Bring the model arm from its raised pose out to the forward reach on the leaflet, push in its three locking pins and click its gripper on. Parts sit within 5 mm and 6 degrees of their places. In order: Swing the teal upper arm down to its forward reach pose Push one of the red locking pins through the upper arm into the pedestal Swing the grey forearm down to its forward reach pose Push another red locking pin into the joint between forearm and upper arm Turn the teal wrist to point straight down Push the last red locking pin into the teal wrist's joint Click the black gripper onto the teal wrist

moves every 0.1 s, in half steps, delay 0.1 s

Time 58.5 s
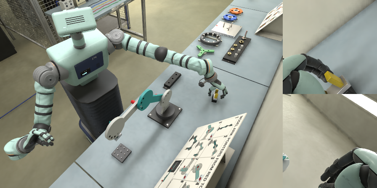C548 R406648327593500463516409539003t512532604i518547605m504547605e345715384 L593696414499600498405500531050t513492604i517429605m503429605e522665477

hold
hold
L498498504
hold
Lt500496500i500503500m500503500
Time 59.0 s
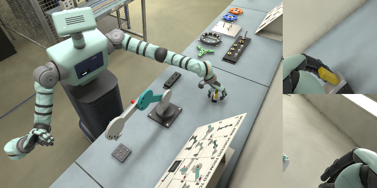C548 R406648327593500463516409539003t512532604i518547605m504547605e345715384 L593699414499600498405500531050t513492604i517429605m503429605e522667477

L498496500t500494500i500505500m500505500
L500496500500502498500t500494500i500505500m500505500
L500496502t500495500i500505500m500505500
Lt500496500i500505500m500505500
Lt500496500i500505500m500505500
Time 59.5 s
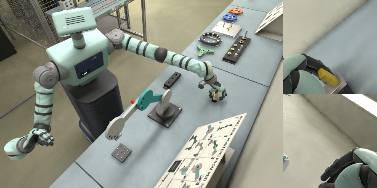C548 R406648327593500463516409539003t512532604i518547605m504547605e345715384 L594699414500600498405500531038t513486605i517435605m503435605e521666476

Lt500496500i500505500m500505500
Lt500496500i500505500m500505500
Lt500496500i500504500m500505500
Lt500496500i500505500m500505500
L498496502t500495500i500505500m500505500
